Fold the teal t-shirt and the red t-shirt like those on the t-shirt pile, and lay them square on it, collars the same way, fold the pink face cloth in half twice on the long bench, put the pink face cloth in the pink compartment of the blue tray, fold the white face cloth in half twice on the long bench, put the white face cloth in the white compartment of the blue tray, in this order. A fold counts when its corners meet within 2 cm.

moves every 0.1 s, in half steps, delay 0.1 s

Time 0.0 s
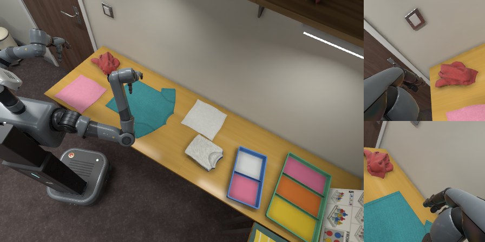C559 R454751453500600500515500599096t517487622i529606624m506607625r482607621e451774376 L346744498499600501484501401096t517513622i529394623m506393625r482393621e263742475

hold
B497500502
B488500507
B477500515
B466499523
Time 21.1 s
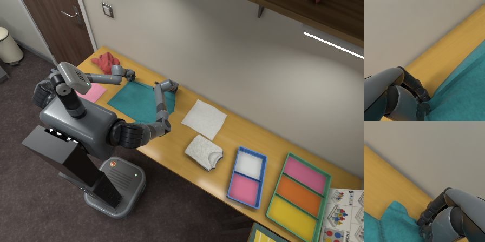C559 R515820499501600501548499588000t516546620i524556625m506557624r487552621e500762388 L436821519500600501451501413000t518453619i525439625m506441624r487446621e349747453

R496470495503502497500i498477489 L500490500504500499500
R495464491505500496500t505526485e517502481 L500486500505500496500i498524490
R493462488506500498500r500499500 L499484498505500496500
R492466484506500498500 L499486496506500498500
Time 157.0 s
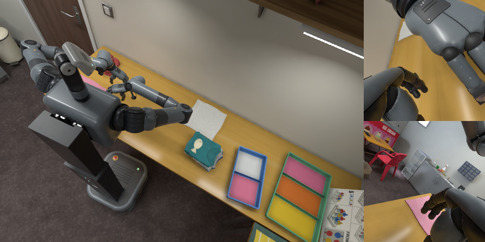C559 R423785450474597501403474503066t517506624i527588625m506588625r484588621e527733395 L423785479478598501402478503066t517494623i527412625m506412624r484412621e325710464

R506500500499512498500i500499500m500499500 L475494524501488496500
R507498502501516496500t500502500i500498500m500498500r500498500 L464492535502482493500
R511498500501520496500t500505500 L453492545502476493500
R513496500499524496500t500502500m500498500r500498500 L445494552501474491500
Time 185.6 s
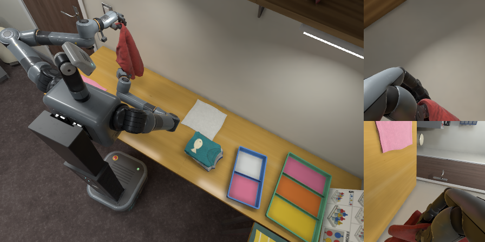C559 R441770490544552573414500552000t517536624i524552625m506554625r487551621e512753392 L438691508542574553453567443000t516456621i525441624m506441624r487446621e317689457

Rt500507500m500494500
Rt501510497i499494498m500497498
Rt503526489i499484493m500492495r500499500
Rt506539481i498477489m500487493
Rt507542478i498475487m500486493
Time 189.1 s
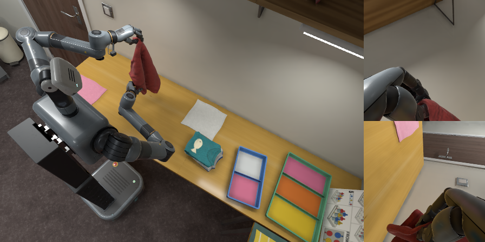C559 R462770461561553559431500572000t516539624i524551625m506550625r487548621e505753348 L464691480554574540440567457000t516456621i525441624m506441624r487446621e334689462

hold
hold
hold
hold
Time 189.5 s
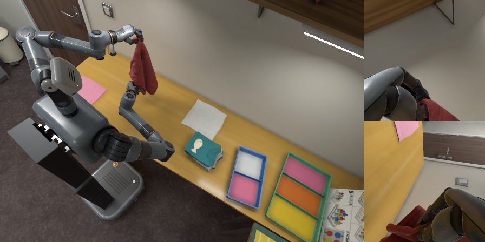C559 R462770461561553559431500572000t516539624i524551625m506550625r487548621e505753348 L465691480554574540440567457000t516456621i525441624m506441624r487446621e334689462

R498500501 L498500501
hold
hold
hold
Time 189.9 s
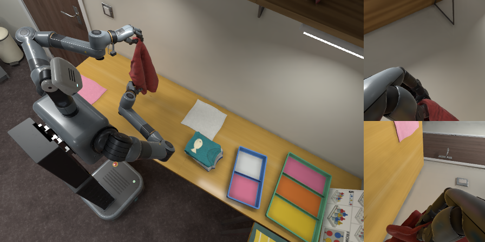C559 R462770461561553559431500572000t516539624i524551625m506550625r487548621e505753349 L464691480554574540440567457000t516456621i525441624m506441624r487446621e334689461

hold
hold
hold
hold
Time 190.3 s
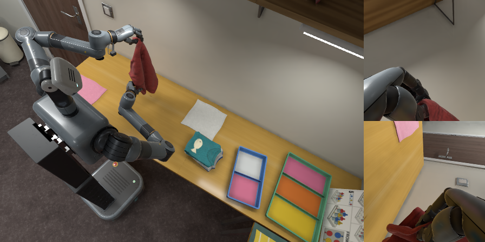C559 R462770461561553559431500572000t516539624i524551625m506550625r487548621e505753349 L464691480554574540440567457000t516456621i525441624m506441624r487446621e334689461

hold
hold
hold
hold
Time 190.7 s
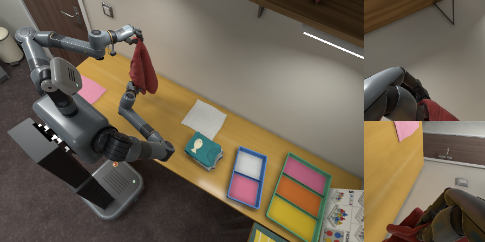C559 R462770461561553559431500572000t516539624i524551625m506550625r487548621e505753349 L464691480554574540440567457000t516456621i525441624m506441624r487446621e334689461

hold
hold
hold
hold
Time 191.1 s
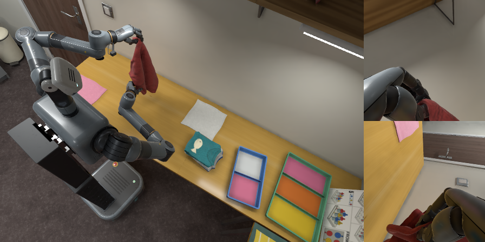C559 R462770461561553559431500572000t516539624i524551625m506550625r487548621e505753349 L464691480554574540440567457000t516456621i525441624m506441624r487446621e334689461

hold
hold
hold
hold
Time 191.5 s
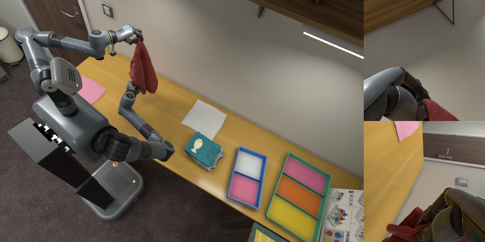C559 R462770461561553559431500572000t516539624i524551625m506550625r487548621e505753349 L464691480554574540440567457000t516456621i525441624m506441624r487446621e334689461

hold
hold
hold
hold
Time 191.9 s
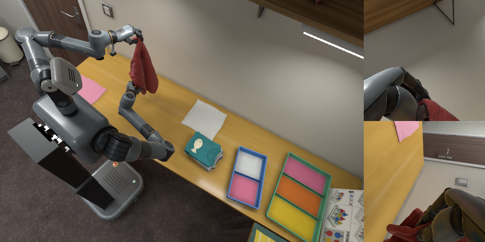C559 R462770461561553559431500572000t516539624i524551625m506550625r487548621e505753349 L464691480554574540440567457000t516456621i525441624m506441624r487446621e334689461

hold
hold
hold
hold
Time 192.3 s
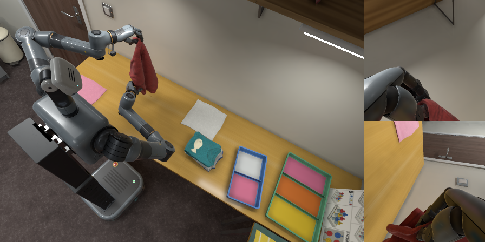C559 R462770461561553559431500572000t516539624i524551625m506550625r487548621e505753349 L464691480554574540440567457000t516456621i525441624m506441624r487446621e334689461

hold
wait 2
R503496497499500503500 L506500500500502500500
R505494492496498506500 L513500502498504501500
R510488486489498510500 L525502506499508503500
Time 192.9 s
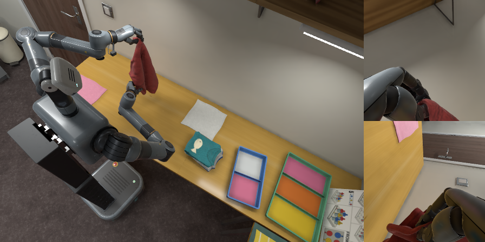C559 R462769461561554558431500572000t516539624i524551625m506550625r487548621e505753348 L465692480554574539439567457000t516456621i525441624m506441624r487446621e334690462

R515480482486498514500 L537502508499510504500
R519474476481498518500 L547502511498514505500
R522468468479498523500 L551502511496516506500
R524464461477496523500 L557504509496520506500i498521491
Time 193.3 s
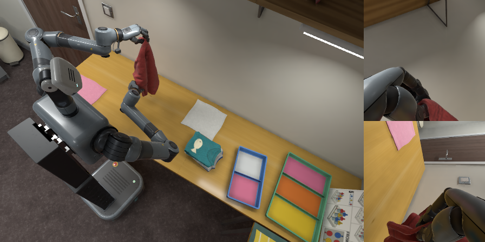C559 R465765456553567552429500571000t516539624i524551625m506550625r487548621e510749347 L474692482555577533433564462000t516456621i525441624m506441624r487446621e341693466

R527462458475496524500 L562506507498520505500
R527460458472496527500 L565506508498520505500
R526460461472496527500 L565504510496522508500
R528456460473496525500 L564504511496522508500
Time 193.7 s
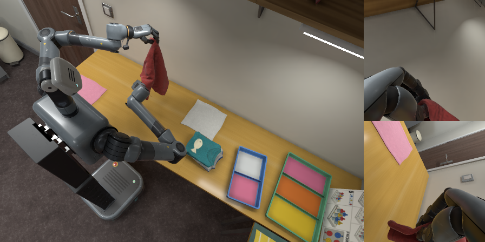C559 R470758447537584539427500569000t515539624i524550625m506550625r487548621e518739342 L487694483555580523425560471000t516456621i525441624m506441624r487446621e353695471

R529454457473496525500 L562506507496522508500
R529454457474496522500 L559506504498520507500
R528456460476496522500 L556504501498520507500e553484504
R529456464477496519500 L552508498498518507500e554484502
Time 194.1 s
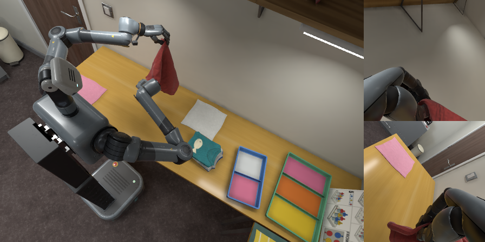C559 R476749438521595524425500566000t515539624i524550625m506550625r487548621e525728337 L500696484553584513418554482000t516456621i525441624m506442624r487446621e366693473

R530452466478496516500 L550512497498518507500e553488500
R530444461478496516500 L552518496499520509500e559492498
R532438459479496518500 L556518496499520509500e568492494
R532434459479494518500 L557520494502520510500
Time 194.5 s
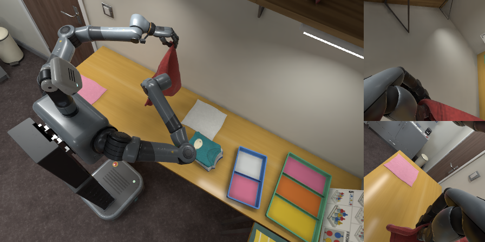C559 R481739429508599509423500563000t515539624i524550625m506550625r487548621e527721333 L512699483548587504413549494000t516456621i525441624m506442624r487446621e378690473

R534434460478494516500 L557520492502522510500
R537434461478494516500 L554520491501522508500
R535438462480494516500 L549524493501520508500
R533442462481494513500 L545524494502518510500
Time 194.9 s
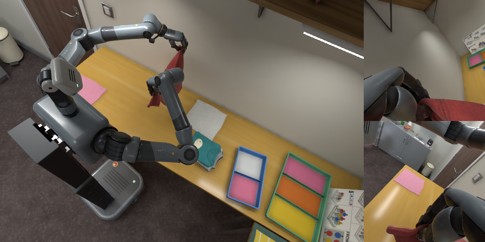C559 R488725419495600495420499560000t515539624i524550625m506550626r487548621e529715332 L523704481542591497410542508000t516456621i525441624m506442624r487446621e394690470

R529448464481496511500 L541522491501518508500
R527454469484496510500 L535522491503514508500
R521460475488496509500 L530518495502512506500
R515470482489498506500 L520512497501508504500
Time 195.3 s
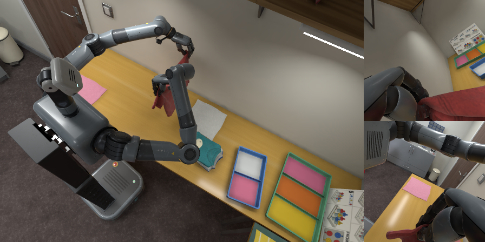C559 R493714412488598483417499557000t515539624i524550625m506550626r487548621e530710331 L532709479535593493409536520000t516456621i525441624m506442624r487446621e409692464

R509480488 L512508498501504502500
R504490494496500501500
hold
hold
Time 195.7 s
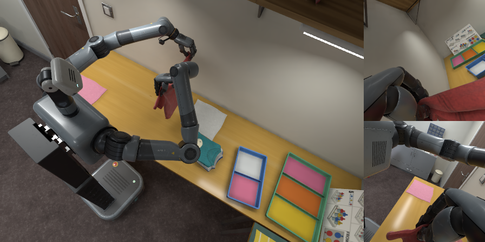C559 R495710409486597479417500556000t515539624i524550625m506550626r487548621e530708332 L534711479534594492409535523000t516456621i525441624m506442624r487446621e415691461

hold
hold
L500500500500502500500
hold
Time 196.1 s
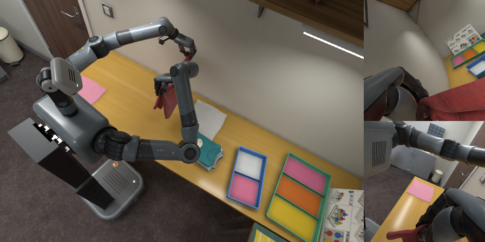C559 R495711409486597479417500556000t515539624i524550625m506550626r487548621e530708332 L534711479534594492409535523000t516456621i525441624m506442624r487446621e414691461

hold
hold
hold
hold
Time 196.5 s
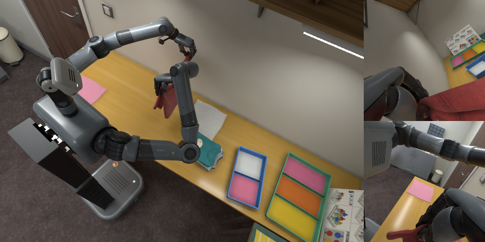C559 R495711409486597479417500556000t515539624i524550625m506550626r487548621e530708332 L534711479534594492409535523000t516456621i525441624m506442624r487446621e415691460

hold
hold
hold
hold
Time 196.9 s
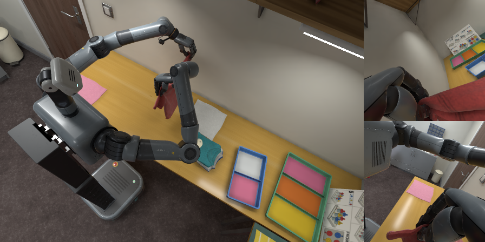C559 R495711409486597479417500556000t515539624i524550625m506550626r487548621e530708332 L534711479534594492409535523000t516456621i525441624m506442624r487446621e415691460

hold
hold
hold
hold
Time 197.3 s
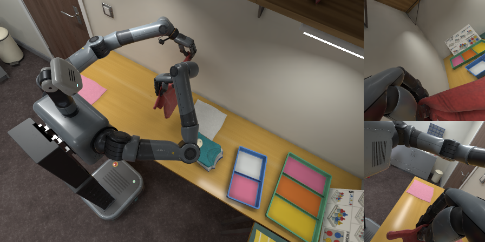C559 R495711409486597479417500556000t515539624i524550625m506550626r487548621e530708332 L534711479534594492409535523000t516456621i525441624m506442624r487446621e415691460

hold
hold
hold
hold
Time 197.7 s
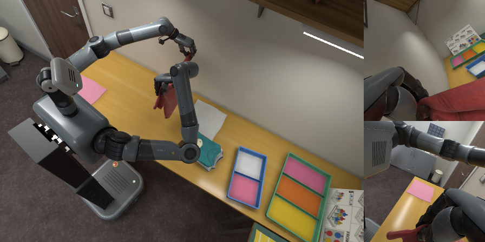C559 R495711409486597479417500556000t515539624i524550625m506550626r487548621e530708332 L534711479534594492409535523000t516456621i525441624m506442624r487446621e415691460

hold
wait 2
R502506495 L502514495
R505516490 L509532488
R509528484 L513558483500502500500
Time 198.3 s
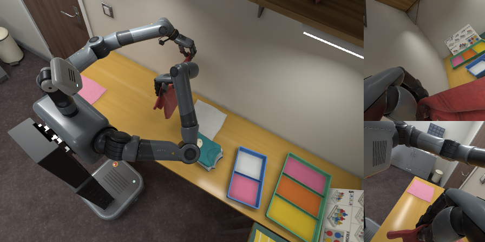C559 R495712409486597479417500556000t515539624i524550625m506550626r487548621e530709331 L534713478534594492409535523000t516456621i525441624m506442624r487446621e415692460

R514538480 L515576477500504500500e504532501
R520550478 L517590477500504500500
R520558480 L518594479500504500500
R517560481 L514594480500504500500
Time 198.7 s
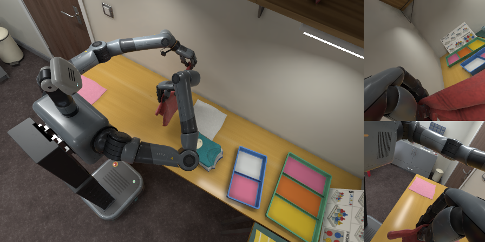C559 R499721404485597479417500556000t515539624i524550625m506550626r487548621e529711324 L538729474534594491410535526000t516455621i525441624m506442624r487446621e416699460

R510558486 L509586484500504500500
R493560494496500495500 L495576493502504499500
R474562505494500489500 L480568503e480532509
R454564519490500484500 L459562515500502500500e463530522
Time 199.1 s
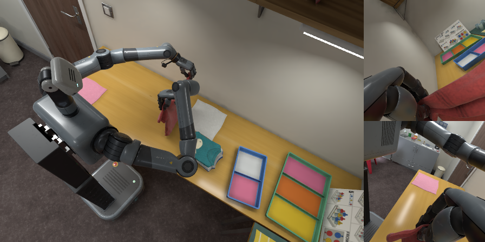C559 R500734402487597477417502556000t515539624i524550625m506550626r487548621e528716319 L539748471533594491411535529000t516455621i525441624m506442624r487446621e418708458

R438562529486500480500 L446560522e454532525
R426560538485500476500 L441554530500504500500
R422560542485500476500 L441550532
R423562541485498476500 L443548530500504500500
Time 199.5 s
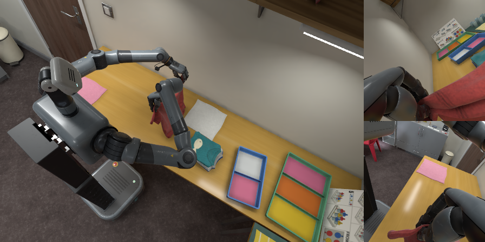C559 R487748408502594467419521555000t515539624i524550625m506550626r487548621e528720328 L528760476533594490411535530000t516455621i525441624m506442624r487446621e408715462

R425562538487498475500 L442550528500504500500
R426562538487498475500 L443550525498506501500
R427562540489498476500 L443548525498506501500
R427560540489496476500 L440544528500506500500e465518509
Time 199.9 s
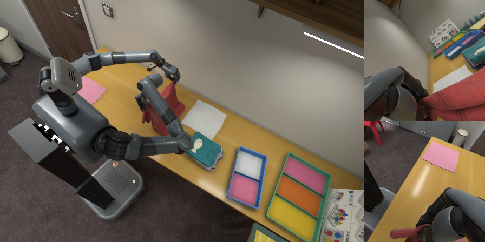C559 R471761416519588456424541550000t515539624i524550625m506550626r487548621e524724347 L515771482533594489412535533000t516455621i525441624m506442624r487446621e399722465

R426556538489494476500 L441542530500508500500
R426554538492494479500 L441542532
R430556536495494481500 L444540533500506500500
R436552534497494486500 L448540532
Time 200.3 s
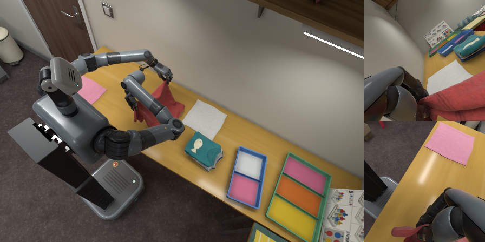C559 R457773424535580451430557543000t515540624i524551625m506550626r487548621e515727367 L503780489533594487414535537000t516455621i525441624m506442624r487446621e391726466

R439548531499496492500 L451540529499504503500
R441544526502496495500 L451538529
R442540523 L452532531
R443538525 L451530529500500500500e479506501
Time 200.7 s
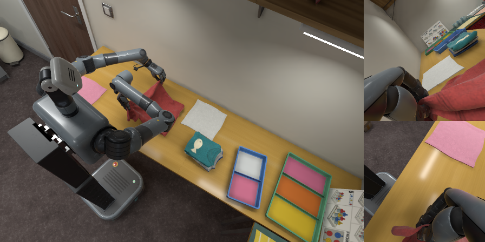C559 R444783430542577451433562540000t515540624i524551625m506551626r487548621e503730380 L492788495532594486415535539000t516455621i525441624m506442624r487446621e387730465

R443536530504498501500 L452528526e482504502
R446536528 L454528525e483506500
R452536526504498499500 L457526522e487506498
R461538521 L465528519
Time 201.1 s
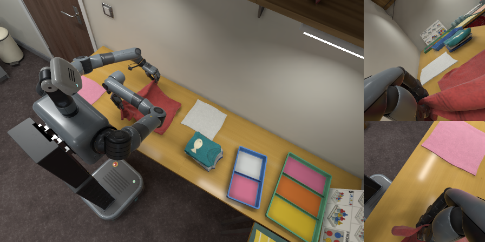C559 R432791437543577453432562540000t515540624i524551625m506551626r487548621e492733386 L482795501532594486415535539000t516455621i525441624m506442624r487446621e383731466

R468536516 L471528515
R482522509 L483520506
R494506502
L502500499
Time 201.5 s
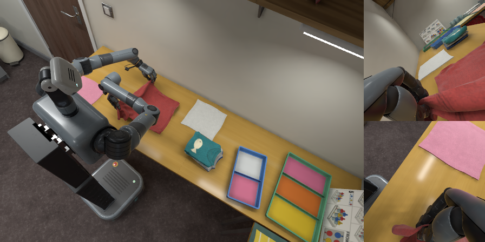C559 R426797440543577454433562540000t515540624i524551625m506551626r487548621e484734390 L476799503532594486415535539000t516455621i525441624m506442624r487446621e382733465

hold
hold
hold
hold
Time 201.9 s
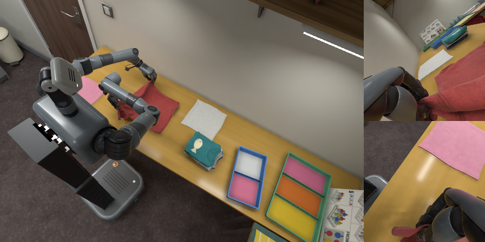C559 R426797439543578454432562540000t515540624i524551625m506551626r487548621e484734390 L477799503532594486415535539000t516455621i525441624m506442624r487446621e383733465

R500500500
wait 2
R504512499 L504510499501500502500
R506526498 L507520495502500506500
R511532494 L514528491505500509500
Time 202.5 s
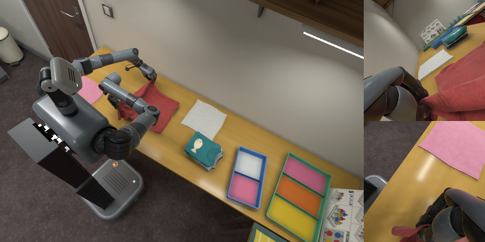C559 R427798439543578454432562540000t515540624i524551625m506551626r487548621e484735389 L477800503531594487414534539000t516455621i525441624m506442624r487446621e384733465

R514530493 L516528492506500511500
R517522489 L519520489505500509500
R519514489503500503500 L521510488505500509500
R523506487504500505500 L523506487503500509500
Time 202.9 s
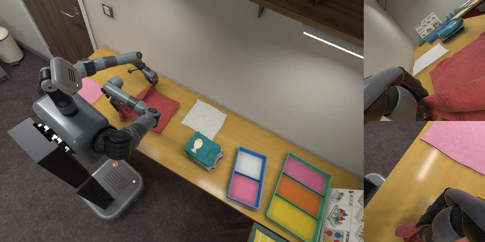C559 R430804438543578454432562540000t515540624i524551625m506551626r487548621e486737387 L480806502525596490412527540000t516455621i525441624m506442624r487446621e388734463

R527502486504500505500 L525504487503500509500
R527500486505500507500 L526504484505500509500
R529502485503500509500 L529504485505500509500
R529504485503500508500 L526504484503500508500
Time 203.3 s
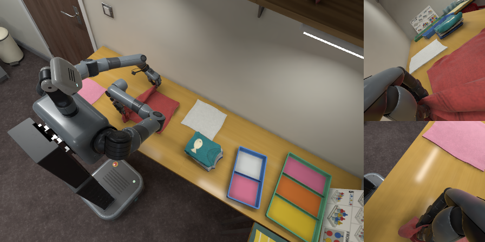C559 R435805435540581457430557542000t515540624i524551625m506551626r487548621e492738382 L485807499518598493411520541000t516455621i525441624m506442624r487446621e393733462

R527508486504500505500e532498476 L525506482503500508500
R528510483504500505500 L524510485505498509500
R530512483502500506500 L528514483506496511500
R529514481502500506500 L532514482506494511500
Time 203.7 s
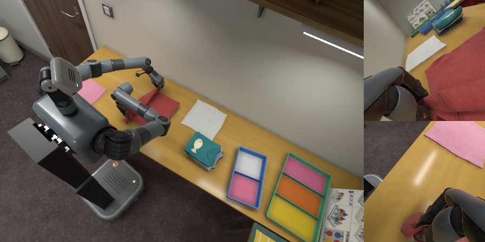C559 R441807432536584459427553544000t515540624i524551625m506551626r487548621e499739377 L490809496512599495410513541000t516455621i525441624m506442624r487446621e398732461

R527516481502500506500 L533514479506494511500
R527516481502502506500 L530516483504492511500
R524514485 L527516486503492509500
R517512489503500501500 L520512491502494506500
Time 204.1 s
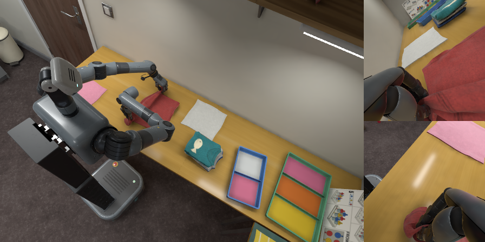C559 R447810429532586460425548545000t515540624i524551625m506550626r487548621e505740370 L496812492504600499407504536000t516455621i525441624m506442624r487446621e406731457

R511510494 L513508495503496503500
R506504498501500502500 L506502498
hold
hold
